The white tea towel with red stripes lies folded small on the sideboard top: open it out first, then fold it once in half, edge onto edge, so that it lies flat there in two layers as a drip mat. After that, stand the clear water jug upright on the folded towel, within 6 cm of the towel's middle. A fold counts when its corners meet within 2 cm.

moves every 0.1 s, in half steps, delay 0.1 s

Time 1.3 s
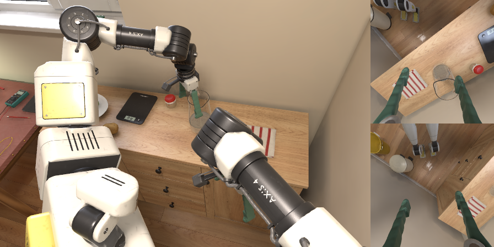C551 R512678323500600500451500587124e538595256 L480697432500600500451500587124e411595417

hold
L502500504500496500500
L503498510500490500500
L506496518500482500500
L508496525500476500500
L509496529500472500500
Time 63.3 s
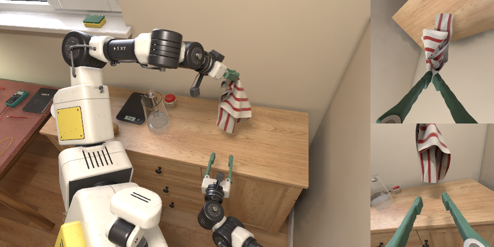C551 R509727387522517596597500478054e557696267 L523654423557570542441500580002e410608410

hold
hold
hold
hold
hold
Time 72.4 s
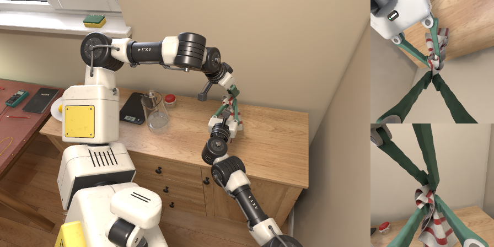C551 R522688428533507594594501467004e539695286 L524678426540586530440500580002e421613414

hold
hold
L502496500500500500540
L502494500500500500540
L500490498500500500540
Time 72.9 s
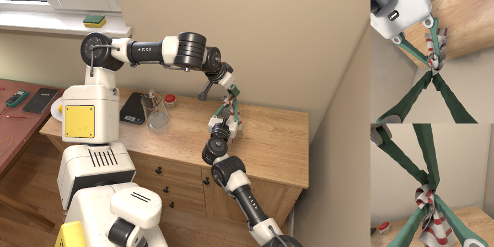C551 R522689428533507594594501467004e539694286 L524677426540586530440500580006e421613413

L498486498500500500540
L500474500500500500540
L500464500
L500462498
L498470498
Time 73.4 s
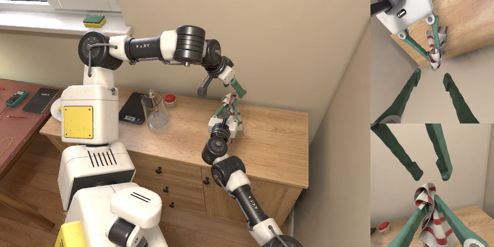C551 R522689428533507594594501467004e539694286 L524670426541586530440500580064e421610411

L498484500
hold
hold
hold
hold
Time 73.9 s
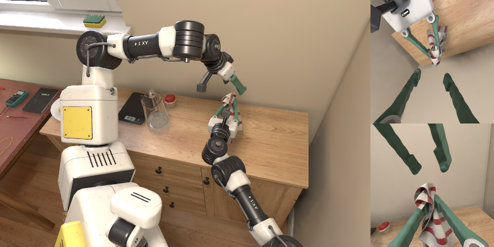C551 R522689428533507594594500467004e539694286 L524667426540586530440500580064e421609410

hold
hold
hold
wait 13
L491506491502494500494
L482512482504488498483
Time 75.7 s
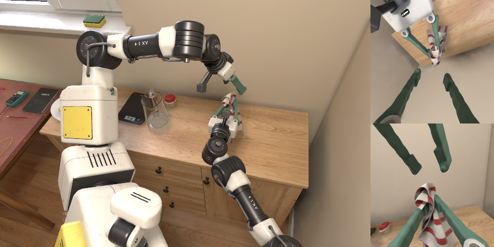C551 R522689428533507594594500467004e539694286 L524667426540586530440500580064e421609410

L471516472504482496500
L465522467504480496482
L476526476504484496500
L489526489502490498500
L500528500
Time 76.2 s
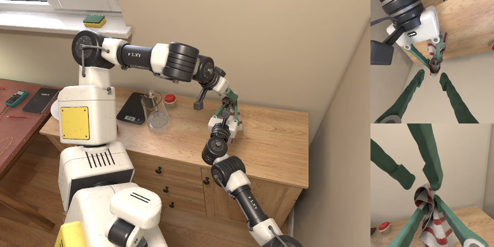C551 R522688428533507594594500467004e539694286 L517673419539583540428500570044e418607409

L507526505
L505516506
hold
hold
hold
L502496504
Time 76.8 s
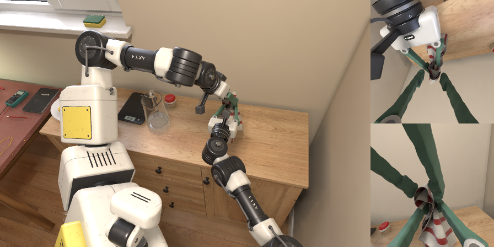C551 R522688428533507594594500467004e539694286 L518677419538584540428500569044e420609410

L503494506
L502496504500498500500
L500498502
L500500500500500500500
L500500500500500500460
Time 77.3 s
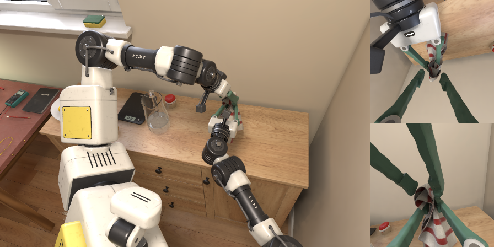C551 R522688428533507594594500467004e539694286 L518676420538584540427500569044e420609410

L500500500500500500460
L500500500500500500460
L500500500500500500460
hold
hold
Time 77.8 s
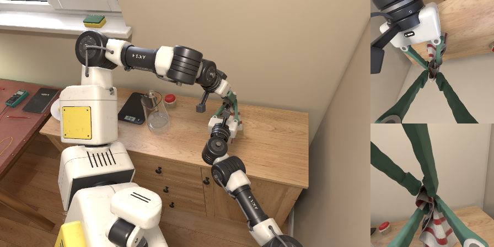C551 R522688428533507594594500467004e539694286 L518676420538584540427500569015e420609410

hold
hold
hold
hold
hold
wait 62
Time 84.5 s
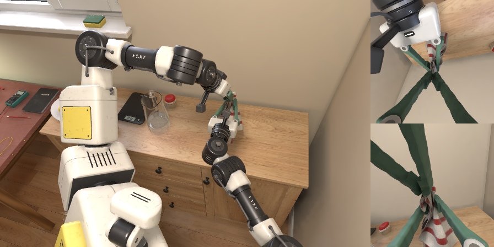C551 R522688428533507594594500467004e539694286 L518676420538584540427500569002e420609410

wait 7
R500500500500500500540
R500500500500500500540
R500500500500500500540
R500500500500500500540
R500500500500500500540
R500500500500500500533
hold
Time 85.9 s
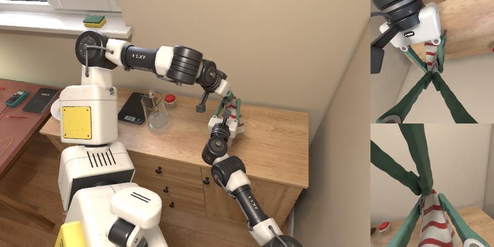C551 R522688428533507594594500467041e539694286 L518676420537584540427500569002e420609410

hold
hold
hold
hold
R498500496
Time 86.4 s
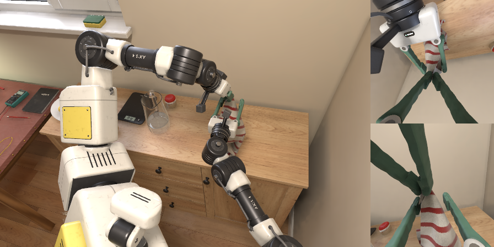C551 R522688428533507594594500467059e539694286 L518676420538584540427500569002e420609410

R492502483 L500496502
R487506463 L500488502
R478508440 L500480498
R475512422 L500476496
R472520416500498500500 L502470500502502498500
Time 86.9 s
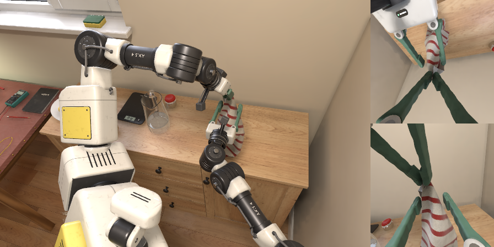C551 R519690420533507594594501467060e544696282 L518674421538584540427500569002e420608409

R473530418498496500500 L505464506504504496500
R477546424496496500500e532510457 L507456511507508491500
R482560431494494501500 L511448513511514489500
R482566439494490503500 L515444511513516485500
R485562447494490503500 L517444511513516485500
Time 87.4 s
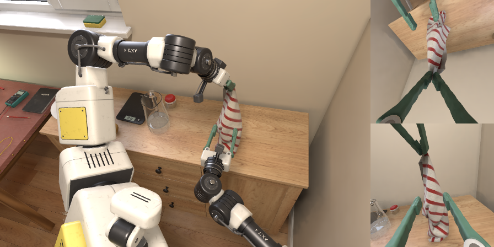C551 R513700398529509595596500471059e553698270 L520663422545579541432500574002e415606408

R486550459494492501500 L513454511511514487500
R490534473496494500500 L511468509509510489500
R493518487 L505484506
hold
hold
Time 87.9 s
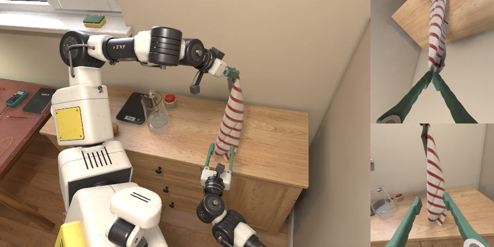C551 R509712388522513597597500478059e558699263 L523653425557570542440500580002e409607409

hold
hold
hold
hold
hold
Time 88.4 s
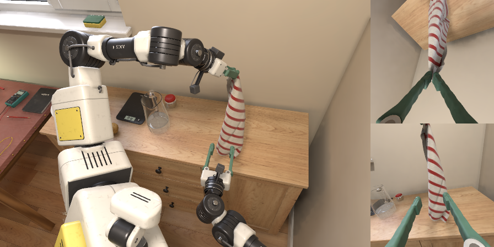C551 R509712388522513597597500477059e558699263 L523653425557570543440500580002e409607409

hold
hold
hold
hold
hold
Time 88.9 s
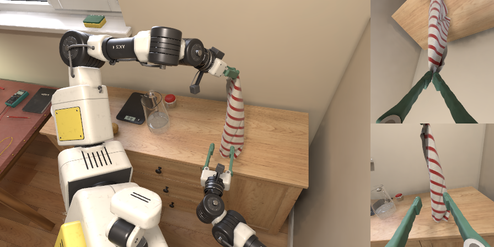C551 R509712388522513597597500477059e558699263 L523653425557570543440500580002e409607409

hold
hold
hold
hold
hold
hold
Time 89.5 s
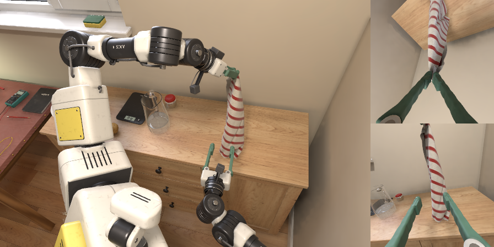C551 R509712388522513597597500477059e558699263 L523653425557570543440500580002e409607409

hold
hold
hold
hold
hold
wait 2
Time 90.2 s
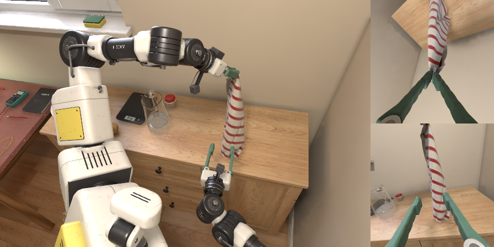C551 R509712388522513597597500477059e558699263 L523653425557570543440500580002e409607409

hold
hold
hold
hold
hold
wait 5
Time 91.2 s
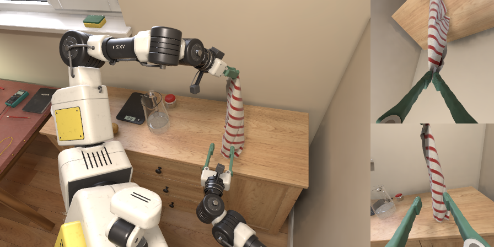C551 R509712388522513597597500477059e558699263 L523653425557570543440500580002e409607409

hold
hold
hold
hold
hold
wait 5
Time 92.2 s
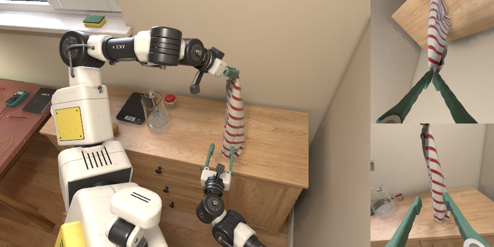C551 R509712388522513597597500477059e558699263 L523653425557570543440500580002e409607409

hold
hold
hold
hold
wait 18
L500492500504506502500
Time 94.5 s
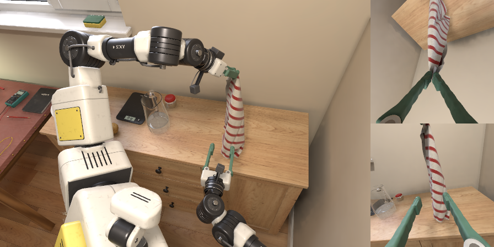C551 R509712388522513597597500477059e558699263 L523653425557570543440500580002e409607409

L502482500512512503500
L500470500521518506500
L500460500529526509500
L500452500537534513500
L500448500546538516500
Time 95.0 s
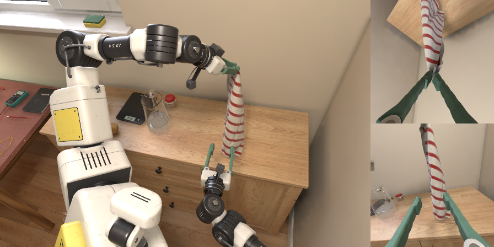C551 R509712388522513597597500477059e558699263 L523646425560567544453485587002e407605407

L500448500552544521500
L502452500557548527500e487488485
L502464502561550533500e491490487
L502478502564552538500e493490487
L500488500564552542500e493490487
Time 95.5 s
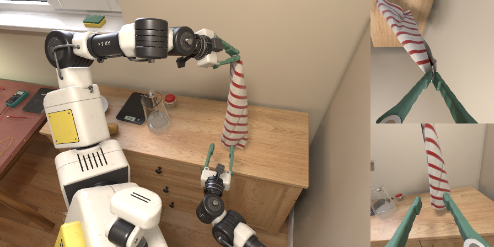C551 R509712388522513597597500477059e558699263 L523634425566558548500436577002e403601403

L500496500564554544500
L500500498564556546500
L498502500563554549500
L500502500562552547500
L500500500560552545500e495494492
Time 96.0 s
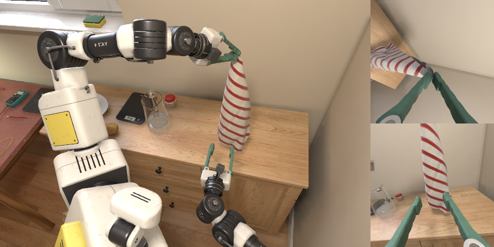C551 R509712388522513597597500477059e558699263 L523632425566557549559420514002e401599399

L500500500558550543500e501506510
L500500500554548539500e503508512
L500502502549542536500e505510514
L500498500545538532500
L500498500537532527500
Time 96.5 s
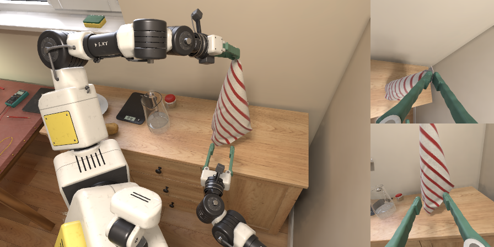C551 R509712388522513597597500477059e558699263 L523632425566557549574458447002e401599400

L500498498530526521500
L500500500521518514500e500500500
L500500500513510509500
hold
L500500500502502502500
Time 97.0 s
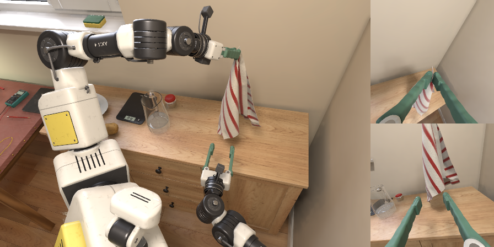C551 R509712388522513597597500477059e558699263 L523632425566557549565488425002e401599400

hold
hold
hold
hold
hold
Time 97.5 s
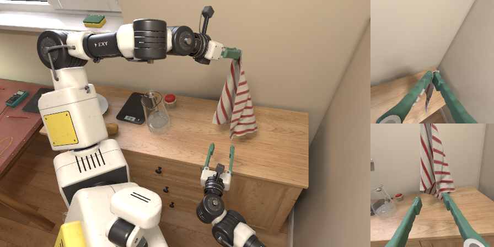C551 R509712388522513597597500477059e558699263 L523632425566557549565489425002e401599400

hold
hold
hold
hold
hold
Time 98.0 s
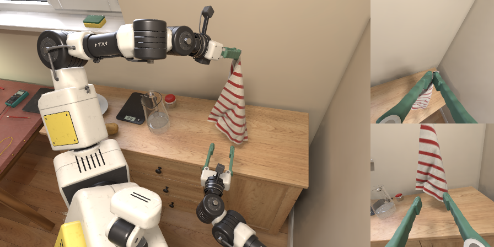C551 R509712388522513597597500477059e558699263 L523632425566557549565489425002e401599400

hold
hold
hold
hold
hold
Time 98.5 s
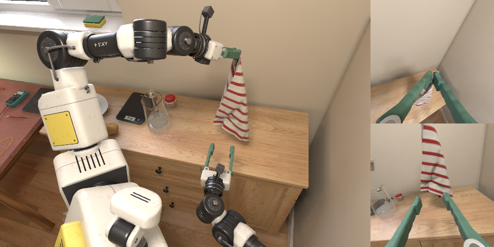C551 R509712388522513597597500477059e558699263 L523632425566557549565489425002e401599400

hold
hold
hold
hold
hold
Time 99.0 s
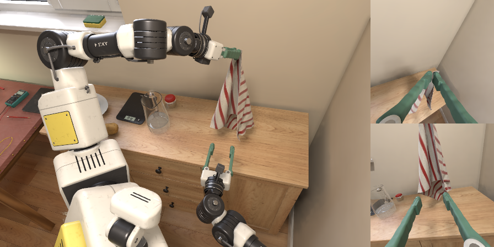C551 R509712388522513597597500477059e558699263 L523632425566557549565489425002e401599400

hold
hold
hold
hold
hold
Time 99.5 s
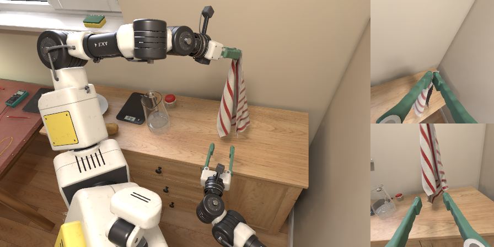C551 R509712388522513597597500477059e558699263 L523632425566557549565489425002e401599400

hold
hold
hold
hold
hold
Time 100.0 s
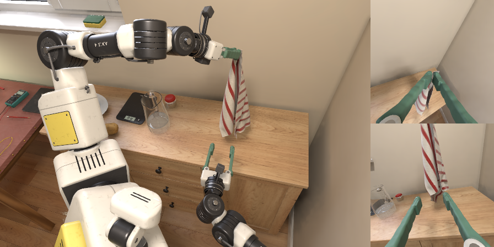C551 R509712388522513597597500477059e558699263 L523632425566557549565489425002e401599400

hold
hold
hold
hold
hold
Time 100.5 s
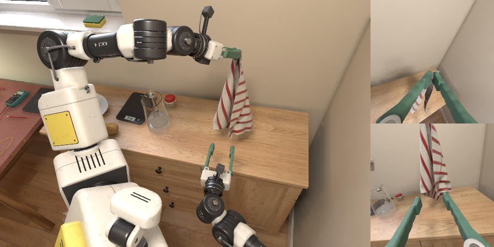C551 R509712388522513597597500477059e558699263 L523632425566557549565489425002e401599400

hold
hold
hold
hold
hold
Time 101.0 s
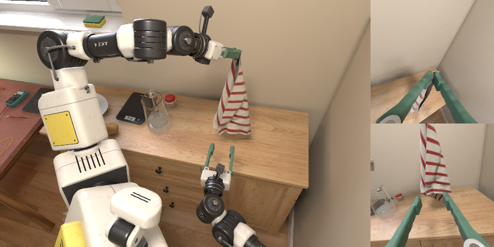C551 R509712388522513597597500477059e558699263 L523632425566557549565489425002e401599400

hold
hold
hold
hold
hold
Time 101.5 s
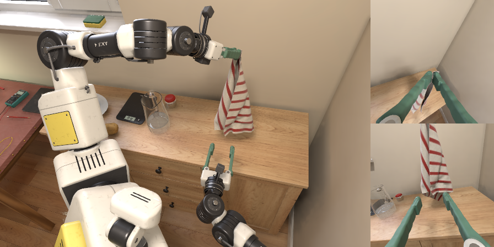C551 R509712388522513597597500477059e558699263 L523632425566557549565489425002e401599400

hold
hold
hold
hold
hold
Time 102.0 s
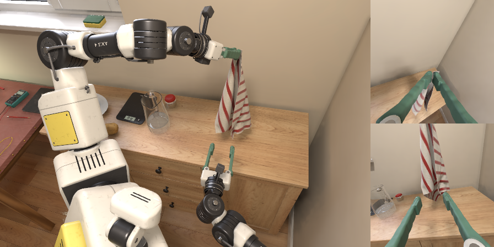C551 R509712388522513597597500477059e558699263 L523632425566557549565489425002e401599400

hold
hold
hold
hold
hold
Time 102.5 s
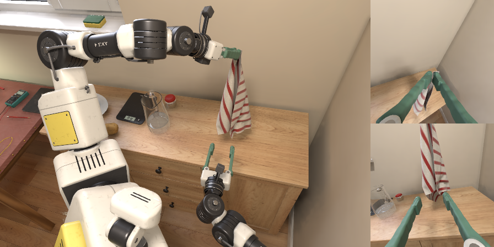C551 R509712388522513597597500477059e558699263 L523632425566557549565489425002e401599400

hold
hold
hold
hold
hold
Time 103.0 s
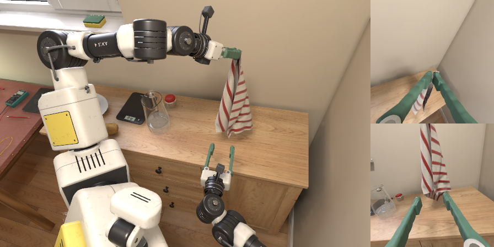C551 R509712388522513597597500477059e558699263 L523632425566557549565489425002e401599400

hold
hold
hold
hold
hold
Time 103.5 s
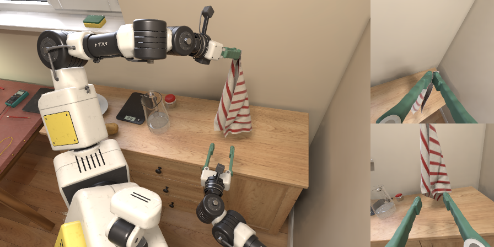C551 R509712388522513597597500477059e558699263 L523632425566557549565489425002e401599400

hold
hold
hold
R499506512506504497495
R500512524512508497485
R501514532516510495500
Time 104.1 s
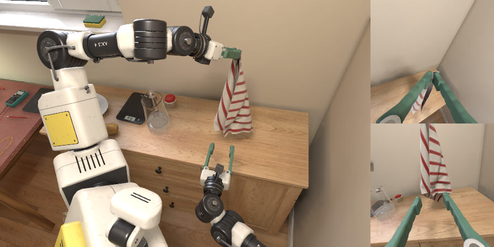C551 R509712390524510596597500476058e557698266 L523632425566557549565489425002e401599400

R503514536518512494500
R505514538520512494492e441524562
R508514545522514494500e434566546
R511514551520514494500e433584532
R515508553512510495500e449568517
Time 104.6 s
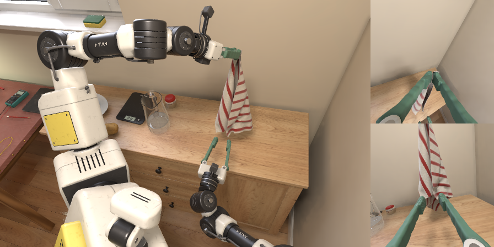C551 R511716401534492594594501466036e543702281 L523632425566557549565489425002e401599400

R519504551506504497500e468548505
R518498547e478536500
R514496539500500500497e482528500
R508498523e490516499
hold
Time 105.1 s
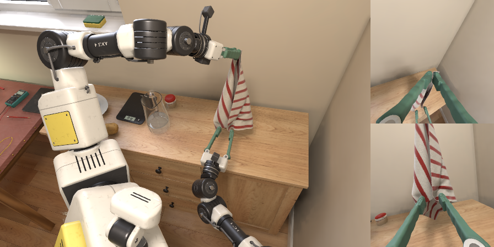C551 R515717413538488592593500462036e534715283 L523632425566557549565489425002e401599400

hold
hold
hold
hold
hold
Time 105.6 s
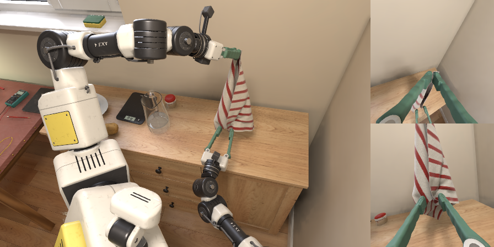C551 R515717413537488592593500462033e533715283 L523632425566557549565489425002e401599400

R500500500500500500505
R500500500500500500490
R500500500500500500490
R500500500500500500490
R500500500500500500468
